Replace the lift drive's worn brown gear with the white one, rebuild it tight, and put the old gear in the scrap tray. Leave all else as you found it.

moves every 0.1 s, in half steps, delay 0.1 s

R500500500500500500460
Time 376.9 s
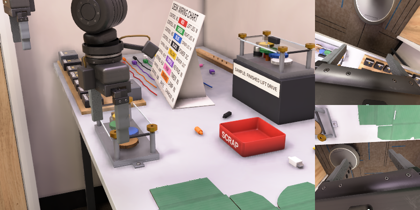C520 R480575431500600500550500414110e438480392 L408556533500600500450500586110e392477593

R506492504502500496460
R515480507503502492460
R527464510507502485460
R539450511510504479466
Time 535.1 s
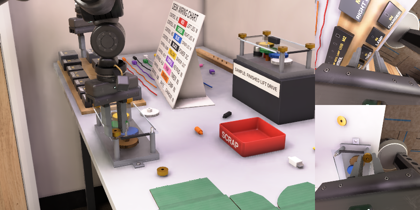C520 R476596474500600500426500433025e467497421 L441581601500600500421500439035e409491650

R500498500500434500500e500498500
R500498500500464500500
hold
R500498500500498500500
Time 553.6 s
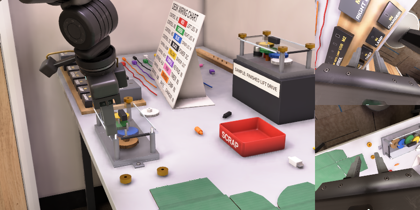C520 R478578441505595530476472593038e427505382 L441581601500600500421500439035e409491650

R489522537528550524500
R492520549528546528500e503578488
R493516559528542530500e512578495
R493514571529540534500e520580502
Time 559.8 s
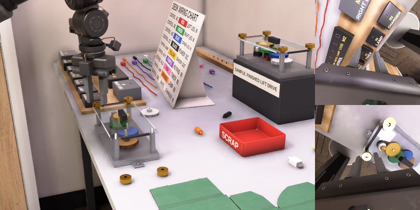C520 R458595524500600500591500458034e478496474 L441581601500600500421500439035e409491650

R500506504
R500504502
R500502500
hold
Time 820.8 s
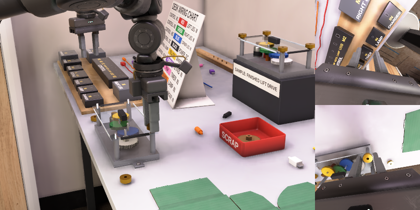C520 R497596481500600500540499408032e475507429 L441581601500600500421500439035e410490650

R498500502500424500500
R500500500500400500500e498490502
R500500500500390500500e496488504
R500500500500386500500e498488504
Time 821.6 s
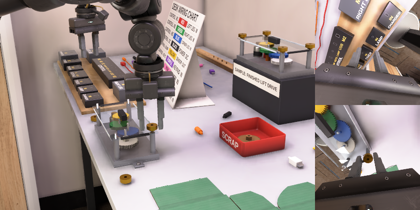C520 R497596481500600500596500529032e474503430 L441581601500600500421500439035e410491650

R500500500500388500500e498490506
R500500500500386500500e498488504
R500498500500388500500
R500500500500386500500e500506498
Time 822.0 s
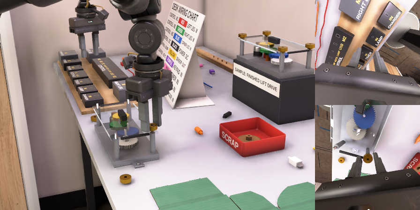C520 R497597481500600500555500584032e474501430 L441581601500600500421500439035e410490650

R500500500500386500500e502510496
R500500500500388500500e500502498
R500498500500388500500e498490504
R500500500500388500500e498494502
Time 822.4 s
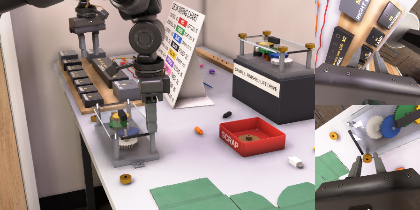C520 R497597481500600500468500595032e474501431 L441581601500600500421500439035e410491650

R500498502500388500500e502506496
R500500500500388500500
R500500500500388500500
R500500500500386500500
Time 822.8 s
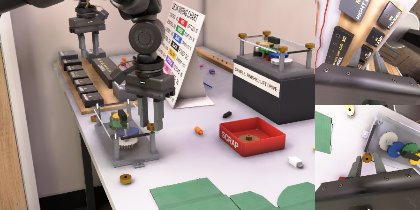C520 R497596481500600500414500552032e474502430 L441581601500600500421500439035e410490650

R500498500500386500500
R500500500500388500500e500506496
R500500500500386500500
R500502500500390500500
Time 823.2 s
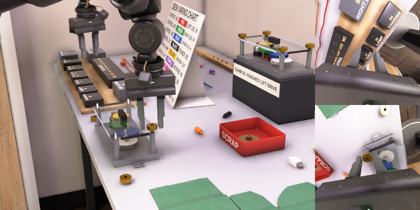C520 R497596481500600500407500464032e474502430 L441581601500600500421500439035e410491650

R500500500500410500500
R498500500500434500500
R498498500500464500500
hold
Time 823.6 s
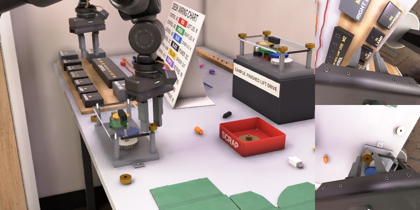C520 R497597481500600500434500425032e474501430 L441581601500600500421500439035e410491650

hold
R500500500500500500496
hold
hold
R500500500500500500506
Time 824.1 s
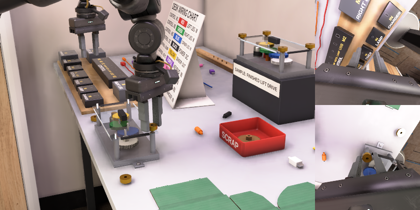C520 R497596481500600500436500423031e474501430 L441581601500600500421500439035e410491650

R500500500500500500506
R500500500500500500506
R500500500500500500506
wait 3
R500500500500524500500
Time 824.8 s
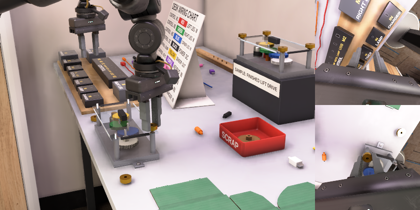C520 R497596481500600500436500423025e474501431 L441581601500600500421500439035e410491650

R500500500500550500500
R500500498500578500500e500502498
R500500498500598500500
R500500498500608500500
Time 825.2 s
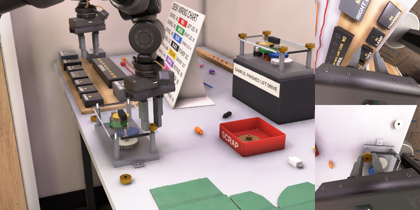C520 R497596482500600500415500447025e474502430 L441581601500600500421500439035e410491650

R498500498500612500500
R498500498500614500500e502508496
R498500498500612500500e502506498
R496500498500612500500e502508496
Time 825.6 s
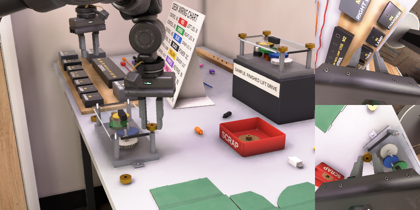C520 R497596482500600500403500523025e474504429 L441581601500600500421500439035e410491650

R496502498500612500500e502510496
R496502498500612500500e502510496
R494502498500614502500e502512496
R494502498500614502500e502512496
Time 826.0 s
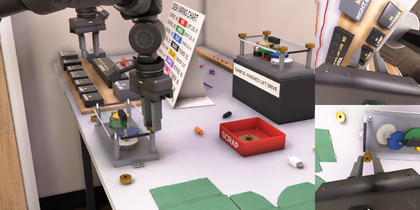C520 R497596481501600500449501586025e475506429 L441581601500600500421500439035e410490650

R496502500500614502500e500500502
R498502500500612500506e498490504
R500502500500612500500e498496502
R500502500500612500500e500506498
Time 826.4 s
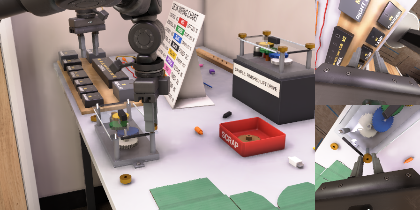C520 R497597481501600500527500596024e475506429 L441581601500600500421500439035e410491650

R500502498500614500506e502510496
R500500498500614500500e502504498
R500500498502612500500e500492502
R500500498502612500500e498494500
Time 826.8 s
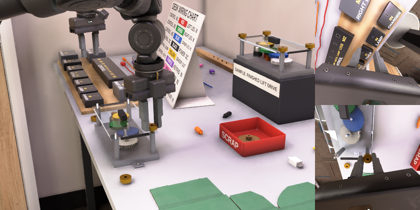C520 R497597481500600499592500538024e475506429 L441581601500600500421500439035e410490650

R498500498500614500500e500502498
R498500498500614500500e500510498
R498500498500614500500e502508496
R496500498500614500500e500494502
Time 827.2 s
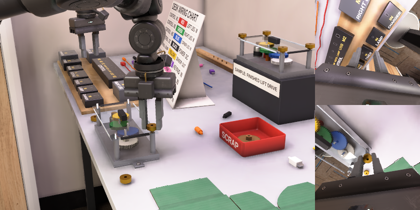C520 R497597481500600500595500470024e475507429 L441581601500600500421500439035e410491650

R496500498500610500500e498490502
R496500500500590500500e498496500
R496500500500566500500e500504498
R496500500500536500500e500502498
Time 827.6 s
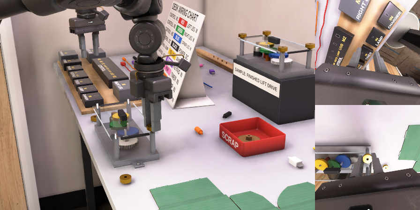C520 R497597481501600500549499413024e475506429 L441581601500600500421500439035e410491650

R494500500500514500500
hold
hold
hold
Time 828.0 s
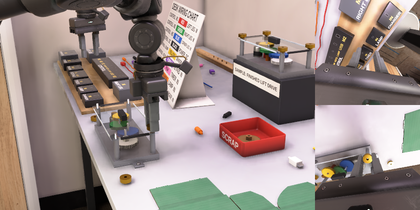C520 R497597481501600500533499406024e475506429 L441581601500600500421500439035e410491650

R498498500500500500500
hold
hold
hold
R500500500500500500500
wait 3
R500500500500500500515
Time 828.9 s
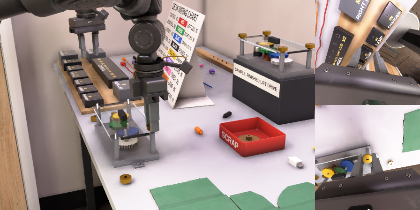C520 R497597481501600500533499406024e475506429 L441581601500600500421500439035e410491650

R500500500500500500508
hold
hold
hold
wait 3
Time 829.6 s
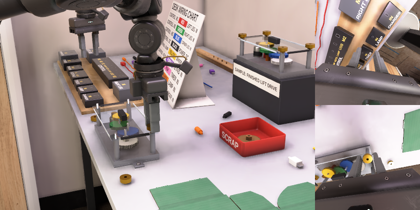C520 R497597481501600500533499406032e475506429 L441581601500600500421500439035e410491650

R498498500500494500500
R496500500500472502500
R496500500500448502500
R498502500500420500500
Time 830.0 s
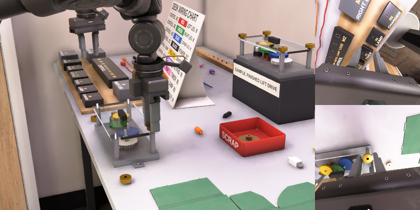C520 R497597481500600500545500411032e475506429 L441581601500600500421500439035e410491650

R500500500500400500500e498488502
R500500500500388500500e498484506
R500498500500386500500e498486506
R498500500500388500500e498490504
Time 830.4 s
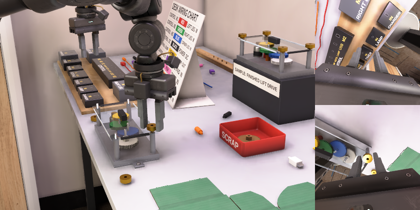C520 R497597481500600500592500462032e474504429 L441581601500600500421500439035e410491650

R500500500498388500500e498490504
R500498500498388500500e498490506
R500498500500388500500e498490504
R500498500500388500500e498490502
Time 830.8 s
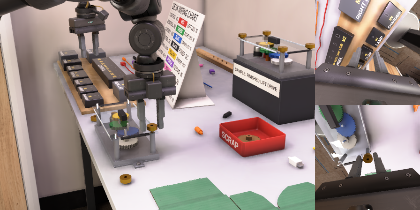C520 R497597481500600500592500540032e474502430 L441581601500600500421500439035e410491650

R498500500500388500500e500506498
R498502500500386500500
R500500498500388500500
R500498498500386498500
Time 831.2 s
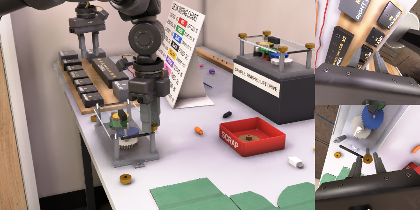C520 R497597481500600500535500594032e474503430 L441581601500600500421500439035e410491650

R500500500500388500500
R500500500500388500500e502504500
R500500500500386500500e502504500
R500500500500388500500
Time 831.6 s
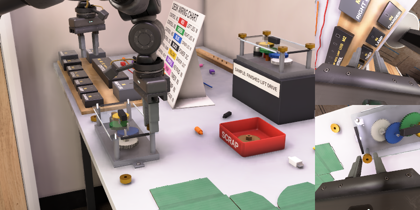C520 R497597481500600500447500585032e474502430 L441581601500600500421500439035e410491650

R500500500500388500500
R500498502500388500500
R500500500500388500500e500506498
R500500500500386500500
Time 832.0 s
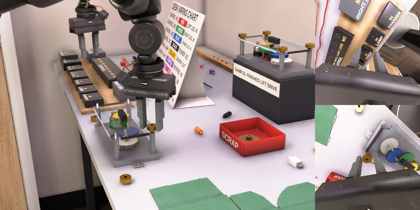C520 R497597481500600500405500531032e474501430 L441581601500600500421500439035e410491650

R500500498500388500500
R500498500500388498500
R498500500500392500500
R498500500500410500500e502506500
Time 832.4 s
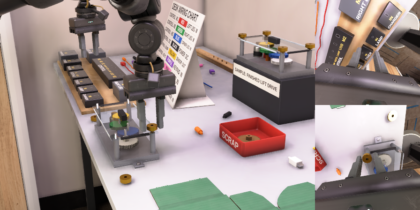C520 R497597481501600500411501453032e474502430 L441581601500600500421500439035e410491650

R500500500500436500500e504510498
R500500500500466500500e502508498
hold
R500500500
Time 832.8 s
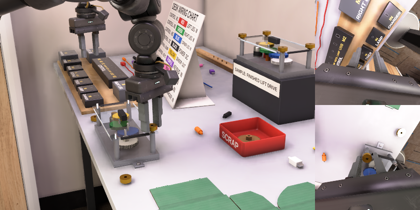C520 R497597481500600500436500423032e474503430 L441581601500600500421500439035e410491650

R500498500500502500496
R500500500
hold
R500500500500500500496
